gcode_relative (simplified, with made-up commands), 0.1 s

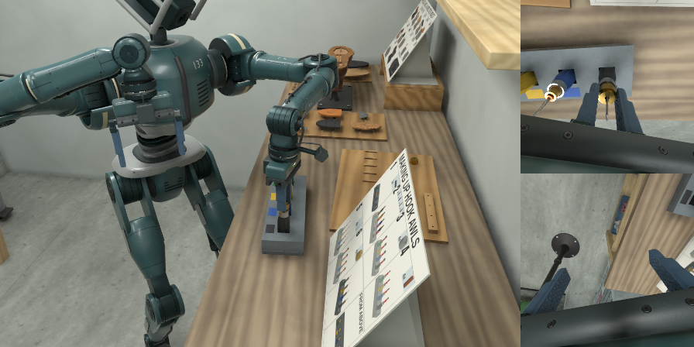R 428 -217 1115, 14 0 -99, 26 97 4, 110. L 515 56 940, 0 1 -100, 54 -84 -1, 22. Base. Camera 1298 -543 1565, -72 49 -48, 57 82 -2

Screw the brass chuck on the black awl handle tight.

T2 G91 G1 X0.1 Y0.5 Z0.0 A0.2 B-0.1 C0.0 S35.5
